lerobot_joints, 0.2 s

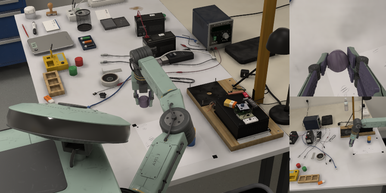R joints -36 107 -94 57 -79 81 21, 518 651 100, 8 25 -96, 95 -31 0, 38. Torso joints 519. Camera 69 -756 1174, 25 77 -58, 94 -33 -4
{"j1.pos": -35.8, "j2.pos": 107.1, "j3.pos": -94.1, "j4.pos": 57.4, "j5.pos": -79.1, "j6.pos": 81.4, "j7.pos": 21.5, "grip.pos": 31, "t1.pos": 518.8}

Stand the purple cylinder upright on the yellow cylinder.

{"j1.pos": -30.6, "j2.pos": 108.4, "j3.pos": -92.7, "j4.pos": 62.3, "j5.pos": -77.9, "j6.pos": 81.9, "j7.pos": 21.5, "grip.pos": 0, "t1.pos": 518.8}
